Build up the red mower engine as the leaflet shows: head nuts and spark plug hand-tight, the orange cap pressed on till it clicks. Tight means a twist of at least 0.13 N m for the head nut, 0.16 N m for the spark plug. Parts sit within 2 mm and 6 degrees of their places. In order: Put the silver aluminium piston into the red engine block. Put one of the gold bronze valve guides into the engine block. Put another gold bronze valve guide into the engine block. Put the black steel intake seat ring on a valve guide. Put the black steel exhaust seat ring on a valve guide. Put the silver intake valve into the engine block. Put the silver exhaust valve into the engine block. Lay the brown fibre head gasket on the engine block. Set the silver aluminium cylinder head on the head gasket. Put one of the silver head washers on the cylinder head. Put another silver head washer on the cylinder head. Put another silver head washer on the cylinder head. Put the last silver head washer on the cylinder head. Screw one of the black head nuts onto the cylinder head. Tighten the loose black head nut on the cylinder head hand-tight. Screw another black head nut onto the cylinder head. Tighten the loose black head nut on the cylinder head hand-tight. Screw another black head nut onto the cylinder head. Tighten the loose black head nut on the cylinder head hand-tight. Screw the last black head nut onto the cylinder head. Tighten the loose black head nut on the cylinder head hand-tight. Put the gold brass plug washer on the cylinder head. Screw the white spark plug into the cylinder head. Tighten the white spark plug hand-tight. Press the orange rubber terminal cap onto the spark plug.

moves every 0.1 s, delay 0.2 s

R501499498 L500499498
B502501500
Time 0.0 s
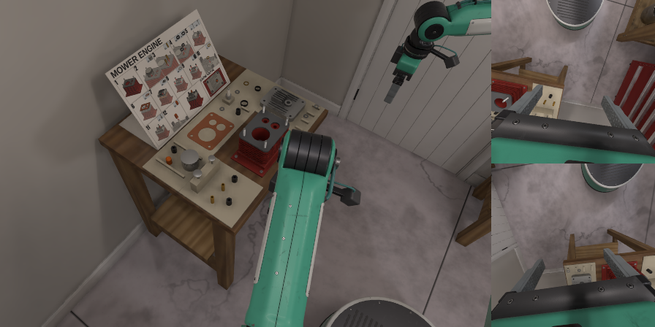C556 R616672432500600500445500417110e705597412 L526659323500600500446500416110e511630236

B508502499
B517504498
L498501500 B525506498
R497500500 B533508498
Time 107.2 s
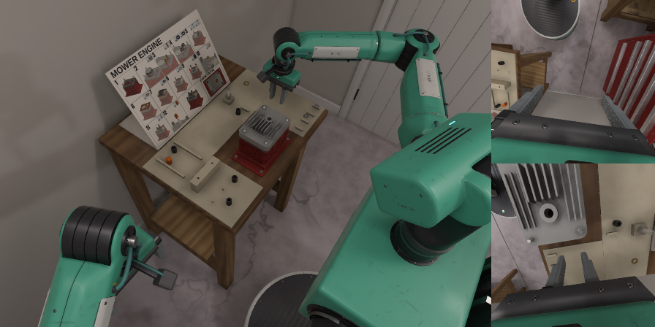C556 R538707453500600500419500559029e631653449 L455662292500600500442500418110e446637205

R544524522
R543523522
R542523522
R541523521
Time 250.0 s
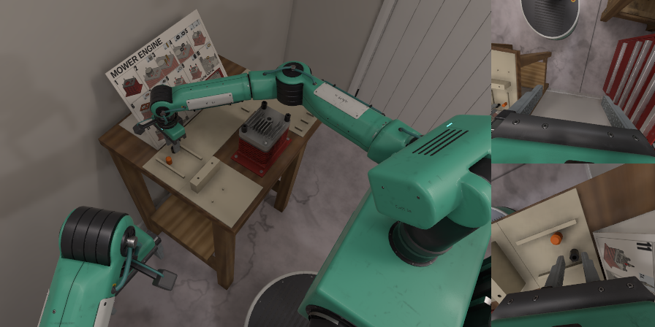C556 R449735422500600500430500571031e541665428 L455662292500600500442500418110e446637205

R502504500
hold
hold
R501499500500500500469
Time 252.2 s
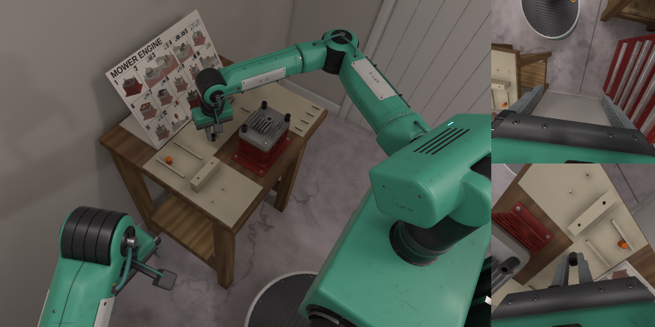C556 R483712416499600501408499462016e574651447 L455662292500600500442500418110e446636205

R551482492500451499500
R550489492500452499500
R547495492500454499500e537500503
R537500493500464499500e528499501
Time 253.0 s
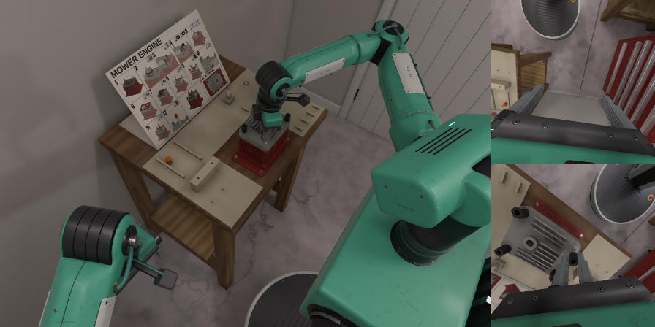C556 R523700409500600500520500402016e606648452 L455662292500600500442500418110e446637205

hold
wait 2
R501500499
hold
hold
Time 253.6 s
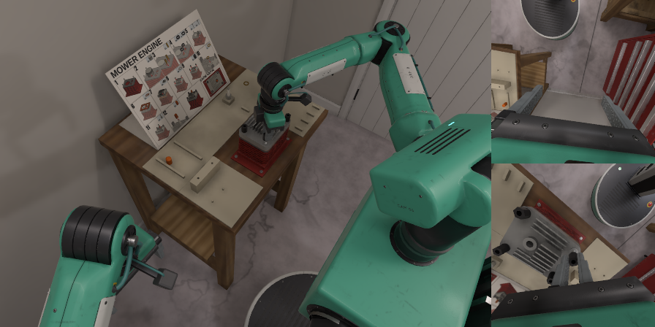C556 R524701409500600500523500403016e606648452 L455662292500600500442500418110e446636205

R501499499
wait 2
R501501499
R501504499
R501504499
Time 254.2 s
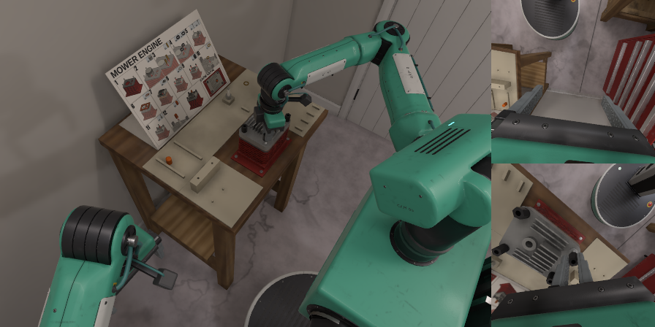C556 R524701409500600500523500403016e606648452 L455662292500600500442500418110e446636205

R501503499
R501504499
R501505500
R501504499
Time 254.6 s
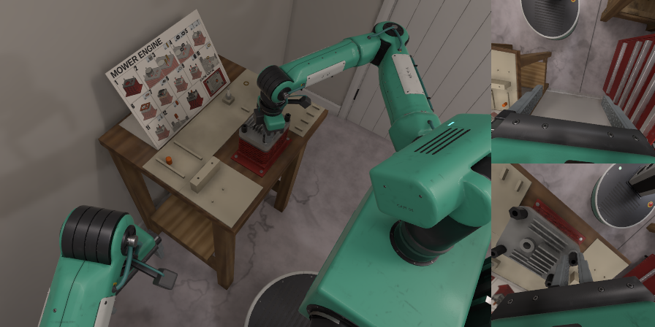C556 R524703409500600500523500403016e606649452 L455662292500600500442500418110e446636205

hold
hold
R500501499500524500500
R500501498500549501500
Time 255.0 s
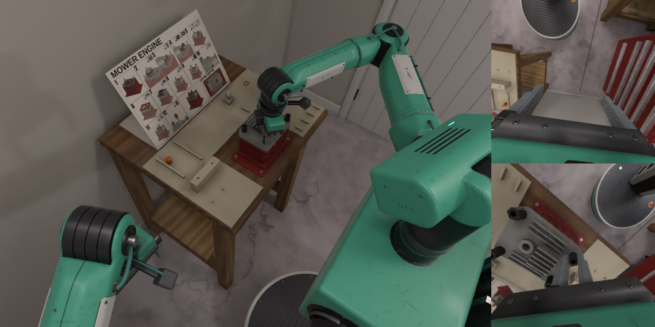C556 R524704409500600500523500403016e606650452 L455662292500600500442500418110e446636205

R500501498500558501500e499498500
R500501498500559500500
R500501498500558500500
R500501499499558501500
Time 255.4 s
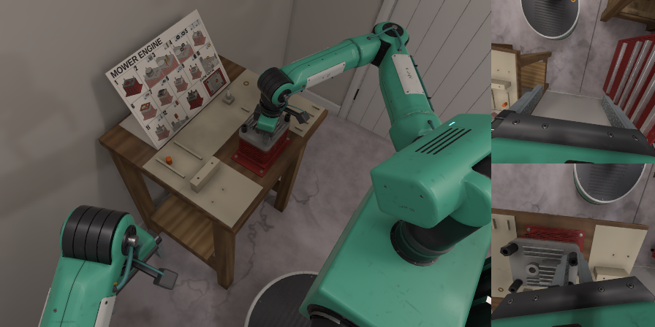C556 R524704409500600501456501410016e606649452 L455662292500600500442500418110e446636205

R500501499499558501500e498499499
R500501499500558500500
R500501499500559500500
R500500500500559501500
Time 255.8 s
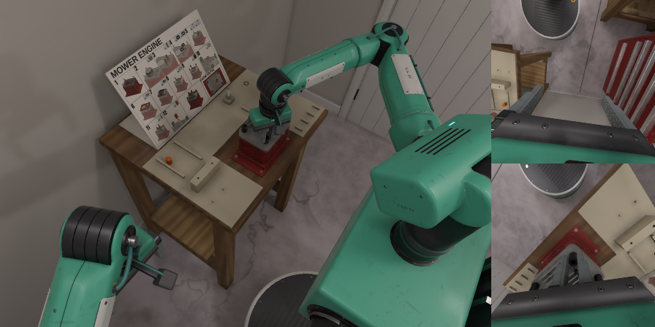C556 R524704408500600500403500477016e606649452 L455662292500600500442500418110e446636205

R500500500500558501500e500497500
R500500500500559500500
R500500500500558500500
R501500500500559501500
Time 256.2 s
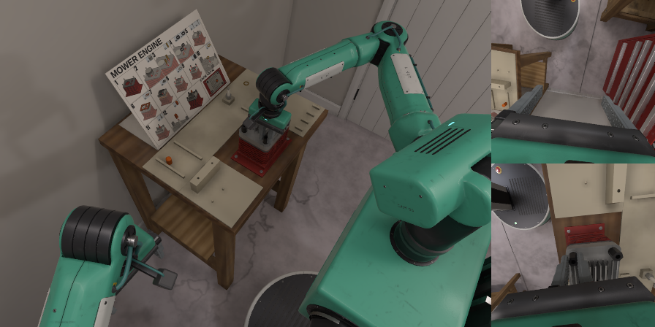C556 R523704408500600500421500561016e605649452 L455662292500600500442500418110e446636205

R501500500500559501500e501498500
R501500500500558500500
R501500500500558500500
R502500500500558500500
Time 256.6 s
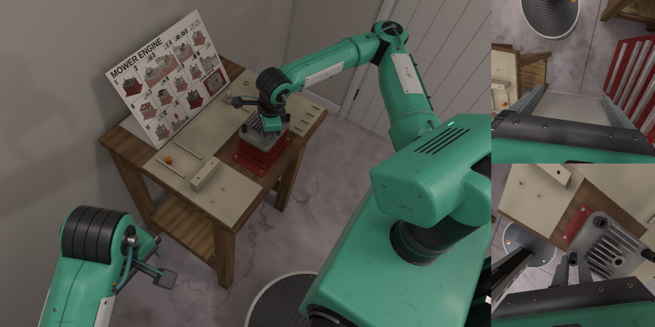C556 R523704409500600500487500599016e606648452 L455662292500600500442500418110e446636205

R502500500500557500500e500498500
R502500499500558500500
R502500499500558500500
R502500499500558501500e501498500
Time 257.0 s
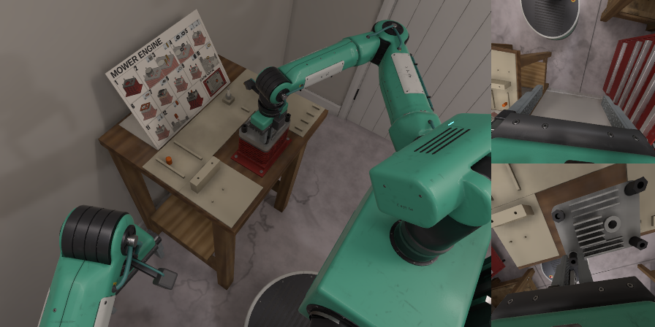C556 R523704409500600500576500565016e606648452 L455662292500600500442500418110e446636205

R502500499500558501500
R502500498500557500500
R502500498499558500500
R501500498499553500500e499498500
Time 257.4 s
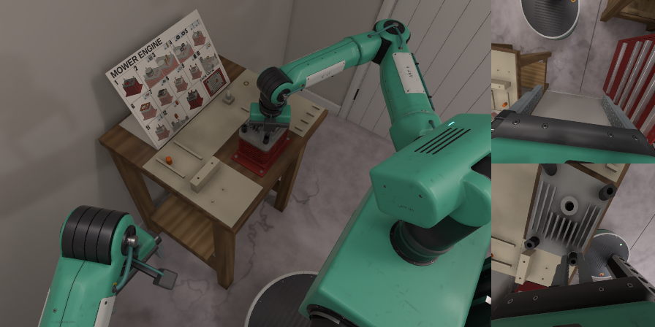C556 R524704409500600501598500482016e606647452 L455662292500600500442500418110e446636205

R501500498500534500500
hold
hold
hold
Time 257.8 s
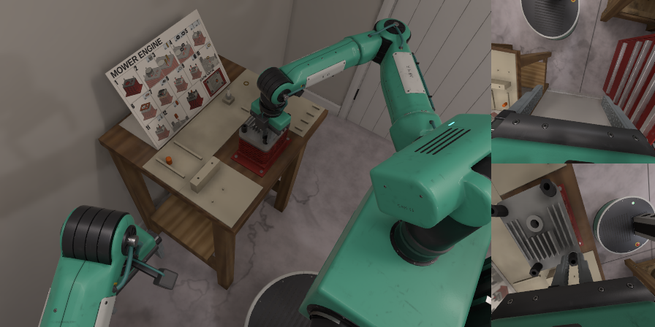C556 R524704409500600501569500428016e606647452 L455662292500600500442500418110e446637205

R501499499500500500500
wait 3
R500500499500475500515
R500500498500451500508
R500500498500443500500e497502500
R501499499500443500500
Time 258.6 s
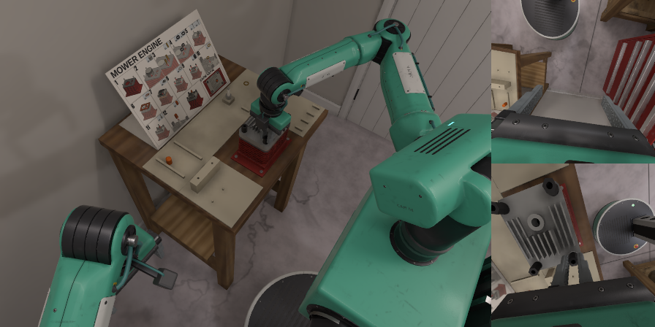C556 R524704409500600501579500438017e606647452 L455662292500600500442500418110e446637205

R501499500500443500500
R501500500500444500500e499500500
R501499500500443500500
R500499499500443500500
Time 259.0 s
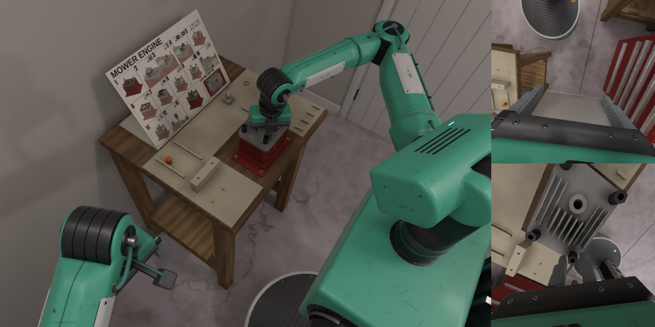C556 R524704409500600500598500521024e606648452 L455662292500600500442500418110e446636205

R501499499500443500500e498501500
R501499499500443501500
R501499500500443501500
R501500500500443500500e499499500
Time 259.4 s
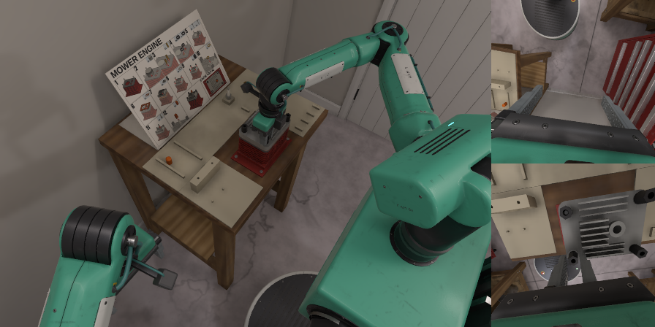C556 R524704409501600500547500588024e606648452 L455662292500600500442500418110e446636205

R501500500501444500500
R500499499501443500500
R501499499500443500500
R501499500500443500500e499501500
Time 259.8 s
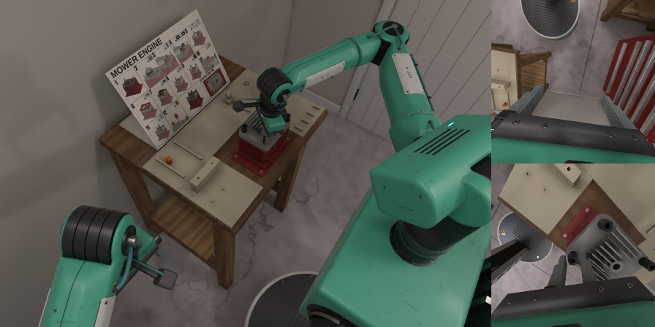C556 R524705409500600500463500593024e606648452 L455662292500600500442500418110e446637205

R501499500500443500500
R501500499500443500500
R501500499500443500500e499501500
R501499499500444500500
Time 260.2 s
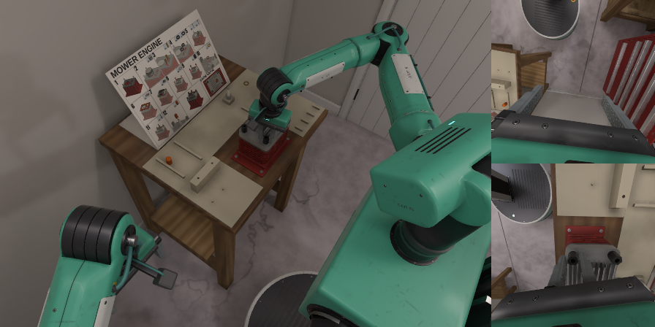C556 R524704409500600500405500531024e606649452 L455662292500600500442500418110e446636205

R501499500500444500500
R501499500500443500500e497500499
R501499500501443500500
R501499499501447500500
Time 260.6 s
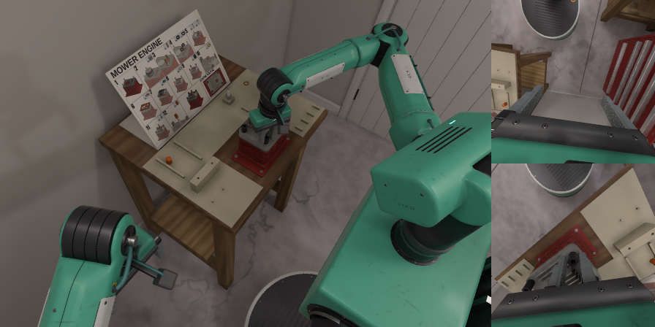C556 R524705409500600500410500457024e606650452 L455662292500600500442500418110e446636205

R501499499500466500500
R501499499500493500476
R501500500500523500500e499497500
R501500499500546500500
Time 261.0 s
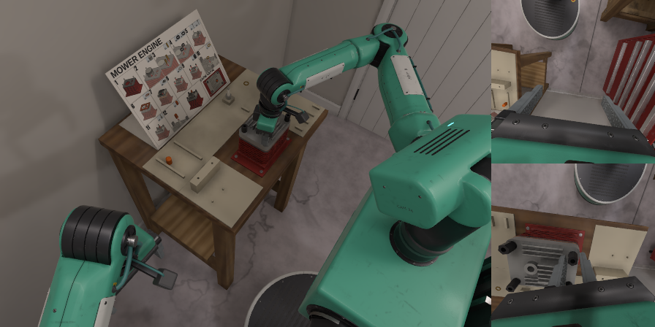C556 R524704409500600500471500404024e606650452 L455662292500600500442500418110e446637205

R501500499500556500500
R501500499500557500500
R501500499500557500500e498499500
R501500499500558500500
